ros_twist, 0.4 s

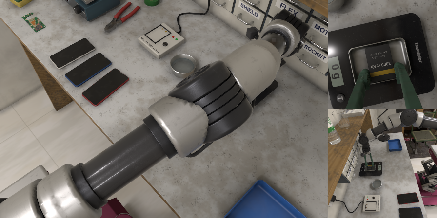R 755 38 46, 4 21 -98, 100 -2 3, 45. Camera 179 -234 808, 36 41 -84, 75 -67 0

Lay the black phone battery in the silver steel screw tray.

twist: {linear: {x: 0.001, y: 0.001, z: -0.012}, angular: {x: 0.00, y: 0.00, z: 0.00}}
gripper: {position: 0.039}
